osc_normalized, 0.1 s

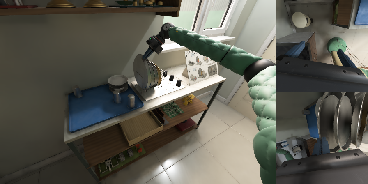R 842 -213 296, -5 68 -73, 28 -69 -66, 5. L 444 529 310, 0 0 -100, 0 -100 0, 110. Base. Camera 145 -16 571, 77 -17 -62, -21 -98 0

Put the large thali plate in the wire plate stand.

[0.001, 0.002, 0.001, 0.000, 0.000, 0.000, 0.65, 0.000, 0.000, 0.000, 0.000, 0.000, 0.000, -1.00, 0.000, 0.000, 0.000]
